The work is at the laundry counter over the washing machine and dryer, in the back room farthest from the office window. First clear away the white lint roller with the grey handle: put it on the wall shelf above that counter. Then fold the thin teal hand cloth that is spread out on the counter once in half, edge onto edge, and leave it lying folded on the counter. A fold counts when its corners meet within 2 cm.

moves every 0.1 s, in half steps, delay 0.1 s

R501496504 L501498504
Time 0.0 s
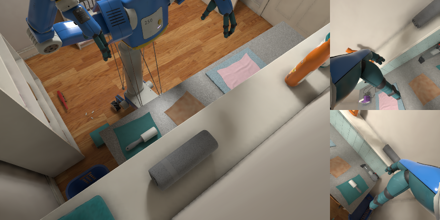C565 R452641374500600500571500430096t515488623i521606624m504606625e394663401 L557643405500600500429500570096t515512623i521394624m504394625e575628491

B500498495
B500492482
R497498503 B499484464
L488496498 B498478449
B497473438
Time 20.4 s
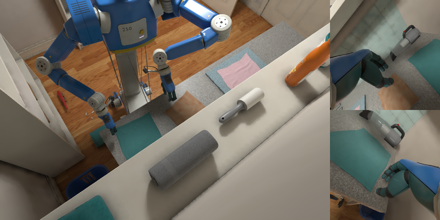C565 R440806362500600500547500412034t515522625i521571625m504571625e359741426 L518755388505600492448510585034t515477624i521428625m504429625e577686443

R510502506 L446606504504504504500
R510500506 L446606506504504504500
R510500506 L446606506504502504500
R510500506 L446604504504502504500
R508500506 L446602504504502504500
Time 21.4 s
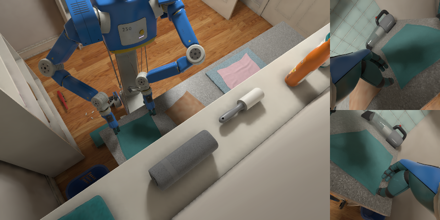C565 R444807363500600500547500412034t515522625i521571625m504571625e362744426 L493803389501600499452501588034t515477624i521428625m504429625e554718432

L484532502502500502500
R504498504 L492518502
L496504502500500502500
hold
hold
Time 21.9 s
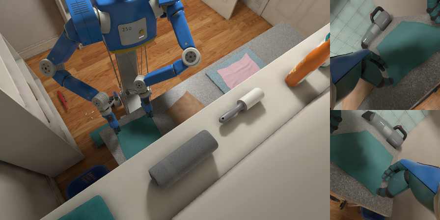C565 R445808363500600500547500412034t515522625i521571625m504571625e362744426 L491807389500600500452500588034t515477624i521428625m504429625e551721432

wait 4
R502498504
hold
hold
hold
R502504502 L502506504
R502520502 L506522508
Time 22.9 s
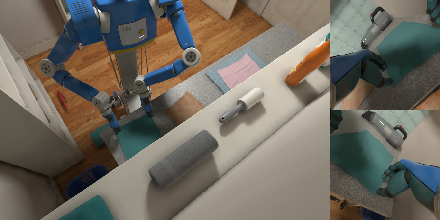C565 R445808363500600500547500412034t515522625i521571625m504571625e362745427 L491808389500600500452500588034t515477624i521428625m504429625e551721432

R502534504 L506536510
R502538504 L506540508
R502532502 L504534506
R502526502 L504528504
R502518504 L502520504
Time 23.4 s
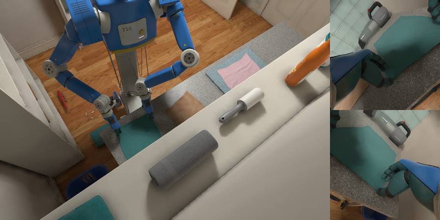C565 R445816363500600500547500412034t515522625i521571625m504571625e365748428 L492816390500600500452500588034t515477624i521428625m504429625e550726434

R500512504 L502512502
R500506502 L500504502
R500504502 L500504502
R500504502 L500504502
R500504504 L502504502
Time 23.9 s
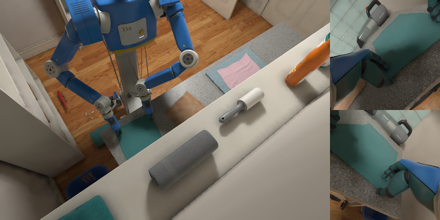C565 R445819363500600500547500412034t515522625i521571625m504571625e366749429 L492819390500600500452500588034t515477624i521428625m504429625e549727434

R500506504 L500504504
Lm500500501
hold
Li501501501
R500504502502500500500 L502504502
hold
Ri500501501m500501501 L500504502502500500500
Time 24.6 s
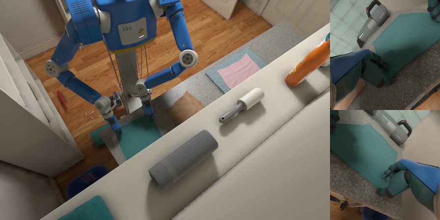C565 R445819363500600499547499412033t515522625i521571625m504571625e366749429 L492819390500600499452501588033t515477624i521429626m504429625e548727434

hold
Li500499500
Rt500506500i500495500m500496501 Lt500495500i500507499m500505500
Ri500494500m500495500
Rt500506500i500494500m500495500 L500504504t500495500m500505500
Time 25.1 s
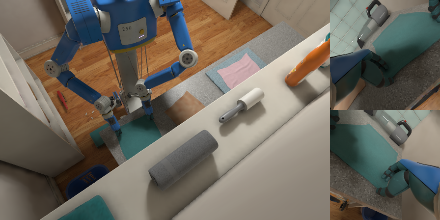C565 R446819363501600499548499412027t515526625i521568626m504568626e366749429 L492819389500600499452501588026t515474624i521433625m504433625e548727434

Rt500505500i500493500m500494500 Lt500495500i500505500m500505500
Rt500505500i500493500m500495500 Lt500496500i500504500m500504500
R498504508t500505500i500492499m500495500 Lt500496500i500504500m500504500
Rt500505500i500492499m500495500 Lt500496500i500505500m500504500
Rt500505500i500493499m500495500 Lt500495500i500505500m500504500
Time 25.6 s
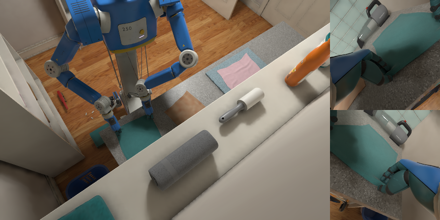C565 R446819363501600499548499412012t515533625i521559626m504561625e366749429 L492819389500600499452501588015t515468625i521438625m505438625e548727434

Rt500505500i500494500m500495500 Lt500495500i500505500m500504500
R498506504t500505500i500494500m500495500 Lt500495500i500506500m500504501
Rt500506499i500494499m500495500 Lt500495500i500506500m500504501
Rt500507499i500498499m500495500 Lt500494500i500506500m499505500
R498504506t499504499m500495500 Lt500493499i500502499m499506499
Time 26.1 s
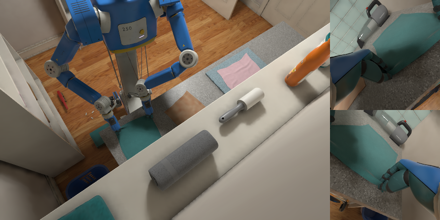C565 R446819363501600499548499412003t516537625i521555626m504554626e366749429 L492819389500600499452501588005t516464625i521444626m504444626e548727434

Rm500497500 Lt500491499m500506499
R498506504t500513496i499490497m500496498 L500504506t500495499m500506500
Rt502523491i499484494m500494496 Lt500491497i500506498m500502499
Rt503531486i498479491m501491495 Lt501481493i499513496m500505497
Lt502471488i498519493m501508495
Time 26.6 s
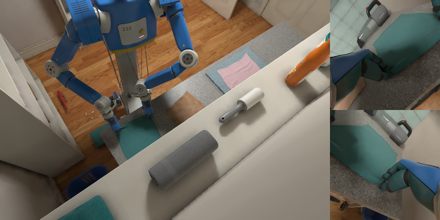C565 R446819363500600499548499412000t516538625i522554626m504552625e366749429 L492819390500600499452501588001t516462625i521445626m504447626e548727434

R498504506 Lt503469486i498520491m501510495
Ri496481491
hold
hold
hold
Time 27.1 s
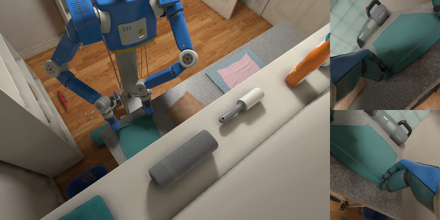C565 R446819363501600500548499412000t516538625i521554626m505551624e366749429 L492819390500600499452500588000t515461625i521446626m504448625e548727434

hold
R502482494 L504482494e500476486
R506460484 L508458484e504450474
R516436466498500500500 L516436468e512436472
R522428458 L522430460
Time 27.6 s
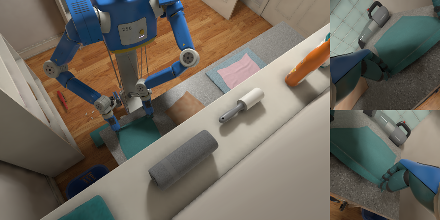C565 R447813360500600500548500412000t516538625i521554626m505551624e366747425 L494813387500600500452500588000t516461625i521447626m504448625e549720430

R524434456 L526434456
R524444460 L526446460
R520458468 L522460468
R516470476 L516470476
R508482488 L508482488498500498500
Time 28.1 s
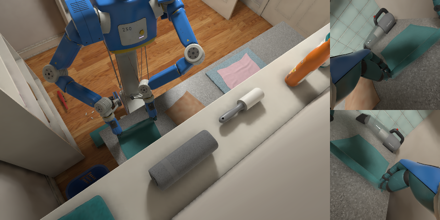C565 R452801351500600499547499412000t516538625i521554626m505551624e369745416 L499801377500600500452500588000t516461625i521447626m504448625e553710428

hold
R500496502
L500498504
hold
R506492494 L506494494
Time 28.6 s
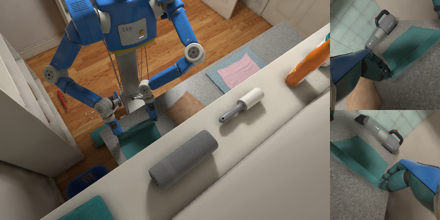C565 R452801350500600499548499412000t516538625i521554626m505551624e369745416 L499800376501600499452501588000t516461625i521447626m504448625e553710428

R516484478 L516484478
R528478458 L528478456
R538478442 L536478438500500502500
R542486430 L542486428
R546500426 L544500424
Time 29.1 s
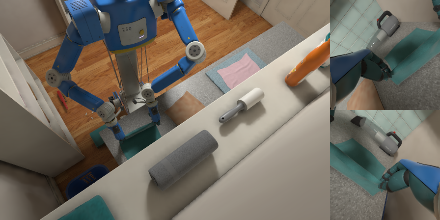C565 R458797339500600500547499412000t516538625i521554626m505551624e377745407 L505797365500600500452500588000t516461625i521447626m504448625e554706428

R542516428500500502500 L542518428
R540532434 L538534432
R536544438 L536544438500500500500
R534550444 L534552444
R528550450 L528552450
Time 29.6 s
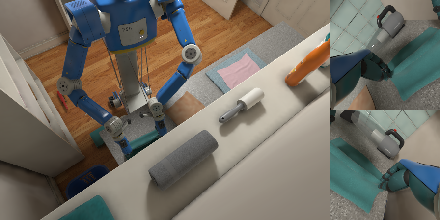C565 R468806322499600500547500412000t516538625i521554626m505551624e393746398 L514806348500600501452499588000t516461625i521447626m504448625e547713426

R524548460 L522548460
R518540470 L518540468
R514530480 L514532478
R508518488 L510520488
R504508496500498500500
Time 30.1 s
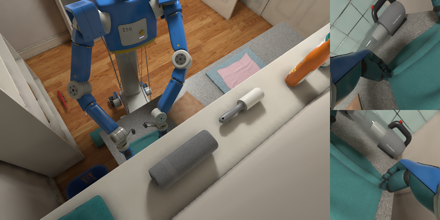C565 R472816314499600500547500412000t516538625i521554626m505551624e404747394 L518816340500600501452499588000t516461625i521447626m504448625e536721426

L502500502
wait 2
Lm501508496
Rt502521491i499487494m500499498 Lt502478490i499512494m501503497
Rt500503497i500503499m499509500 Lt500497497i500497499m500492500
Rt499488500i501514500m499515501 Lt499513499i500486500m500486500
